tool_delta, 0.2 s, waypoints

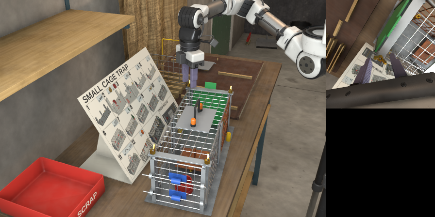R 79 548 1110, 0 100 0, 46 0 -89, 43. Base. Camera 732, -1 51 86, 100 2 0

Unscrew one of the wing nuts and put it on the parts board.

R500500500500500553500
